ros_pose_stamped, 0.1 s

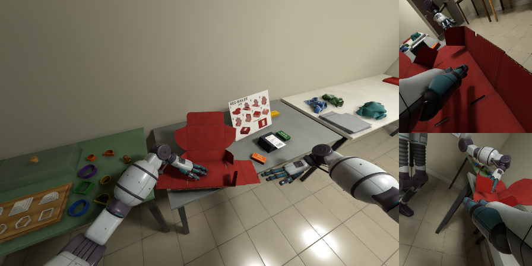R 561 -501 771, -1 14 -99, -6 99 14, 35, tips 72 128 92, 38 177 119, 6 190 125. L 587 83 771, 2 2 -100, -9 100 1, 35, tips 72 -128 91, 38 -178 119, 6 -189 126. Base. Head 0 42. Camera 155 0 1517, 74 0 -67, 0 -100 0
right_pose: {position: {x: 0.5612, y: -0.5014, z: 0.7708}, orientation: {x: 0.029, y: -0.997, z: -0.069, w: 0.001}}
right_gripper: {position: 0.0350}
right_thumb: {thumb_x: 0.0722, thumb_y: 0.1279, thumb_z: 0.0916}
right_index: {index_x: 0.0380, index_y: 0.1769, index_z: 0.1189}
right_middle: {middle_x: 0.0061, middle_y: 0.1897, middle_z: 0.1252}
left_pose: {position: {x: 0.5875, y: 0.0830, z: 0.7712}, orientation: {x: -0.047, y: 0.999, z: 0.007, w: 0.009}}
left_gripper: {position: 0.0351}
left_thumb: {thumb_x: 0.0724, thumb_y: -0.1280, thumb_z: 0.0915}
left_index: {index_x: 0.0375, index_y: -0.1776, index_z: 0.1192}
left_middle: {middle_x: 0.0064, middle_y: -0.1894, middle_z: 0.1256}
base: {forward: 0.0000, left: 0.0000, turn_left: 0.000}
head: {pan: -0.002, tilt: 0.735}

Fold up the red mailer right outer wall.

right_pose: {position: {x: 0.5614, y: -0.5072, z: 0.7484}, orientation: {x: 0.029, y: -0.997, z: -0.066, w: 0.002}}
right_gripper: {position: 0.0353}
right_thumb: {thumb_x: 0.0724, thumb_y: 0.1278, thumb_z: 0.0917}
right_middle: {middle_x: 0.0061, middle_y: 0.1897, middle_z: 0.1254}
left_pose: {position: {x: 0.5863, y: 0.0860, z: 0.7634}, orientation: {x: -0.048, y: 0.998, z: 0.035, w: 0.001}}
left_gripper: {position: 0.0205}
left_thumb: {thumb_x: 0.0723, thumb_y: -0.1282, thumb_z: 0.0916}
left_index: {index_x: 0.0374, index_y: -0.1776, index_z: 0.1192}
left_middle: {middle_x: 0.0062, middle_y: -0.1758, middle_z: 0.1390}
base: {forward: 0.0001, left: 0.0000, turn_left: 0.000}
